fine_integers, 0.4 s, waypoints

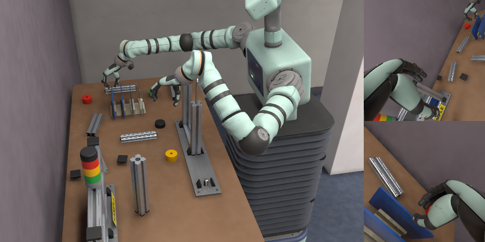R 684 -349 145, -1 0 -100, 100 0 -1, 19, tips 13 25 103, 18 54 104, 4 57 104. L 502 206 392, 12 -5 -99, -88 45 -13, 59, tips 6 -4 104, 18 -75 105, 3 -76 105. Base. Camera 661 1376 1142, -15 -80 -58, -98 18 0
68418,-34921,14493,-22180,-22157,46,1868,1338,2455,10339,1758,5444,10442,354,5723,10447,50206,20576,39152,-15933,26135,-1660,5864,577,-419,10377,1807,-7527,10518,322,-7559,10528,0,0,0

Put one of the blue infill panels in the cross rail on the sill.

68663,-34920,13614,-22246,-22206,8,2636,1295,1924,10402,1776,5867,10501,365,5981,10499,50188,20563,39153,-15921,26128,-1666,5927,578,-419,10375,1847,-7609,10533,324,-7573,10529,7,3,1
